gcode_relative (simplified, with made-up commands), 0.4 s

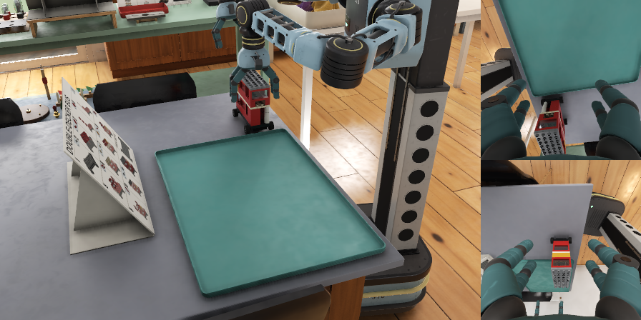R 467 -240 970, -7 34 -94, -98 -21 0, 79, tips 19 -48 131, 19 48 131, -19 48 131, -19 -48 131. L 440 178 960, 0 0 -100, 100 4 0, 100, tips 19 58 131, 19 -58 131, -19 -58 131, -19 58 131. Base. Camera 574 1417 1510, -6 -85 -52, -100 9 -3

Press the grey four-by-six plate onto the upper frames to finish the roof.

T1 G91 G1 X0.0 Y0.0 Z0.0 A0.0 B0.0 C0.0 S79.9
T2 G91 G1 X-0.1 Y0.3 Z-1.0 A0.0 B0.0 C0.0 S100.0
